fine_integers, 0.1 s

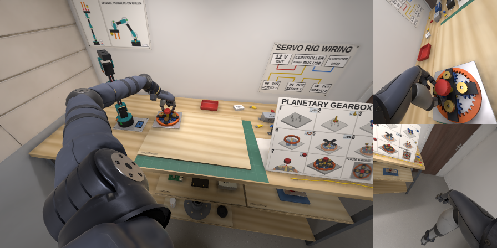R 388 -434 268, 0 0 -100, 100 0 0, 96, tips 15 -12 123, 21 106 124, 4 106 125, -13 107 122, -28 104 102. L 461 690 55, 4 11 -99, -95 31 0, 17, tips 15 -24 125, 15 -69 126, 6 -43 74, -10 -40 66, -22 -39 59. Base. Head 52 40. Camera 103 67 547, 47 60 -64, 79 -62 0
38850,-43387,26807,-22211,-22210,2,9600,1494,-1196,12309,2112,10565,12424,395,10618,12530,-1255,10668,12163,-2816,10436,10223,46146,69042,5474,-17933,24602,1065,1719,1466,-2421,12452,1493,-6944,12562,631,-4336,7395,-987,-4020,6589,-2161,-3912,5940,0,0,0,9053,6963

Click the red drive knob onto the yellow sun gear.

38835,-43383,26818,-22213,-22212,-2,9600,1493,-1192,12310,2112,10562,12425,393,10616,12531,-1256,10666,12164,-2816,10434,10224,46129,69051,5467,-17900,24619,1063,939,1470,-3035,12432,1496,-6430,12562,620,-4343,7391,-1015,-4031,6609,-2165,-3913,5937,-13,1,4,9049,6963
